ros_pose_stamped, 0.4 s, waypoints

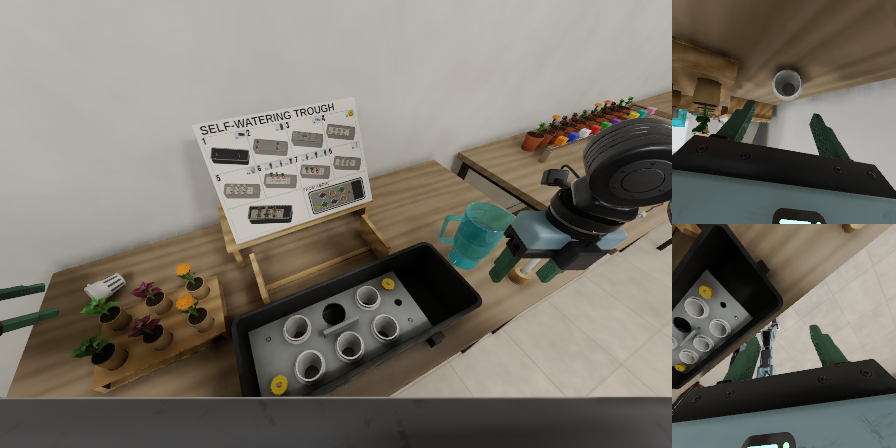R 350 -303 1073, 1 0 -100, 0 -100 0, 69. L 382 639 917, 67 -46 -59, 62 78 9, 77. Base. Head 0 46. Camera 130 0 1415, 70 0 -72, 0 -100 0
right_pose: {position: {x: 0.3495, y: -0.3033, z: 1.0726}, orientation: {x: -1.000, y: 0.001, z: -0.003, w: 0.001}}
right_gripper: {position: 0.0692}
left_pose: {position: {x: 0.3816, y: 0.6392, z: 0.9173}, orientation: {x: 0.312, y: 0.835, z: -0.112, w: 0.440}}
left_gripper: {position: 0.0766}
base: {forward: 0.0000, left: 0.0000, turn_left: 0.000}
head: {pan: -0.001, tilt: 0.799}

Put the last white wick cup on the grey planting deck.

right_pose: {position: {x: 0.3496, y: -0.3032, z: 1.0726}, orientation: {x: -1.000, y: 0.001, z: -0.003, w: 0.001}}
left_pose: {position: {x: 0.3799, y: 0.6416, z: 0.9028}, orientation: {x: 0.215, y: 0.833, z: -0.124, w: 0.495}}
base: {forward: 0.0001, left: 0.0000, turn_left: 0.000}
